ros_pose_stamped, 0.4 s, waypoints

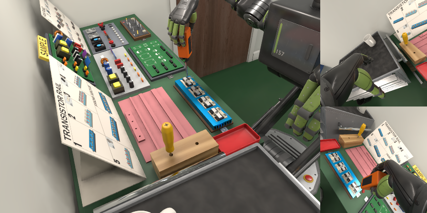R 385 -229 1028, -1 -1 -100, 95 32 -2, 35, tips 5 22 123, 22 70 125, 5 75 126, -14 70 121, -28 68 109. L 458 288 1124, 0 0 -100, -100 0 0, 96, tips 15 12 123, 21 -106 124, 4 -106 125, -13 -107 122, -28 -104 102. Base. Camera 814 425 1431, -30 -67 -68, -87 49 -10
right_pose: {position: {x: 0.3852, y: -0.2286, z: 1.0276}, orientation: {x: -0.581, y: -0.814, z: 0.009, w: 0.000}}
right_gripper: {position: 0.0352}
right_thumb: {thumb_x: 0.0048, thumb_y: 0.0224, thumb_z: 0.1229}
right_index: {index_x: 0.0217, index_y: 0.0699, index_z: 0.1251}
right_middle: {middle_x: 0.0047, middle_y: 0.0753, middle_z: 0.1261}
right_ring: {ring_x: -0.0139, ring_y: 0.0704, ring_z: 0.1214}
right_little: {little_x: -0.0275, little_y: 0.0676, little_z: 0.1093}
left_pose: {position: {x: 0.4580, y: 0.2877, z: 1.1236}, orientation: {x: 0.707, y: -0.707, z: -0.001, w: 0.001}}
left_gripper: {position: 0.0960}
left_thumb: {thumb_x: 0.0150, thumb_y: 0.0120, thumb_z: 0.1231}
left_index: {index_x: 0.0211, index_y: -0.1056, index_z: 0.1242}
left_middle: {middle_x: 0.0040, middle_y: -0.1062, middle_z: 0.1253}
left_ring: {ring_x: -0.0126, ring_y: -0.1069, ring_z: 0.1215}
left_little: {little_x: -0.0281, little_y: -0.1044, little_z: 0.1022}
base: {forward: 0.0000, left: 0.0000, turn_left: 0.000}

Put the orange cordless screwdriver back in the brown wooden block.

right_pose: {position: {x: 0.3805, y: -0.2286, z: 1.0280}, orientation: {x: -0.330, y: -0.944, z: 0.010, w: 0.004}}
right_gripper: {position: 0.0198}
right_thumb: {thumb_x: 0.0108, thumb_y: 0.0604, thumb_z: 0.1079}
right_index: {index_x: 0.0199, index_y: 0.0471, index_z: 0.1172}
right_middle: {middle_x: 0.0038, middle_y: 0.0605, middle_z: 0.1219}
right_ring: {ring_x: -0.0117, ring_y: 0.0660, ring_z: 0.1211}
right_little: {little_x: -0.0275, little_y: 0.0675, little_z: 0.1093}
left_pose: {position: {x: 0.4580, y: 0.2881, z: 1.1238}, orientation: {x: 0.708, y: -0.707, z: 0.000, w: 0.001}}
base: {forward: -0.0003, left: 0.0008, turn_left: -0.001}
